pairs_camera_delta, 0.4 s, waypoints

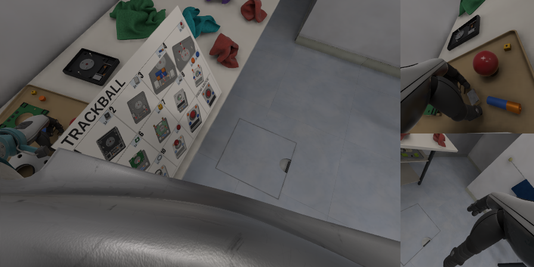R 482 12 403, 0 41 91, 26 -88 39, 96, tips 15 -12 123, 21 106 124, 4 106 125. L -436 15 582, 0 39 92, 20 90 -38, 27, tips 15 -17 124, 16 -76 126, 6 -44 74. Base. Head 15 66. Camera 562, 0 -41 -91

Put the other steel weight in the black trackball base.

R: position x=+0 y=+0 z=+0 | L: position x=+0 y=+2 z=+4 rotation rx=-0.2 ry=-0.1 rz=+0.2 grip=-3 thumb thumb_x=+0 thumb_y=-3 thumb_z=+0 index index_x=-1 index_y=+3 index_z=+0 middle middle_x=+0 middle_y=+0 middle_z=-1 | base forward=+0 left=+0 turn_left=+0.0
